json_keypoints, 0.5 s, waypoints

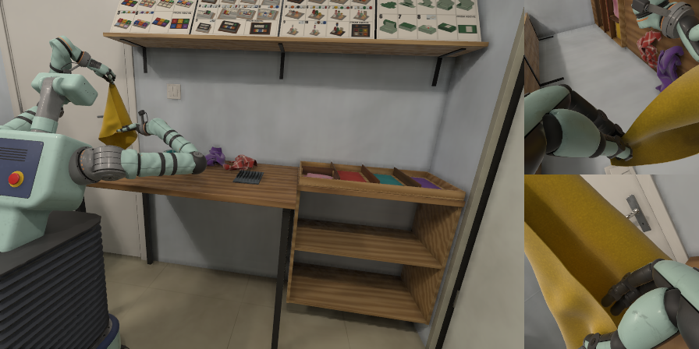R 517 -14 998, -45 87 -22, 89 46 0, 31, tips 13 17 105, 18 61 106, 3 61 105. L 547 31 1213, 82 7 -57, -9 100 0, 0, tips 13 -33 106, 18 -43 106, 4 -36 104. Base. Camera -587 -853 1158, 95 13 -27, 15 -99 6
{"right": {"points": [571.2, -117.7, 1024.2, 494.6, -25.6, 998.0, 540.0, -2.1, 997.9], "thumb": [12.6, 17.3, 104.7], "index": [17.6, 60.7, 105.7], "middle": [3.3, 61.2, 105.4]}, "left": {"points": [449.0, 22.3, 1282.1, 546.1, 40.9, 1213.3, 547.8, 21.0, 1213.3], "thumb": [13.3, -33.4, 106.0], "index": [17.9, -43.4, 105.9], "middle": [3.6, -35.6, 103.6]}, "base": [0.0, 0.0, 0.000]}

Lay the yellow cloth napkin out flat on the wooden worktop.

{"right": {"points": [568.7, -108.9, 1021.9, 490.5, -17.7, 997.0, 535.0, 6.3, 996.7], "thumb": [12.5, 17.7, 104.7], "index": [17.7, 61.4, 105.7], "middle": [3.3, 62.0, 105.5]}, "left": {"points": [449.3, 22.4, 1282.0, 546.4, 40.9, 1213.2, 548.1, 21.0, 1213.2], "thumb": [15.2, -62.0, 94.0], "index": [15.7, -26.2, 97.6], "middle": [4.0, -31.8, 101.3]}}
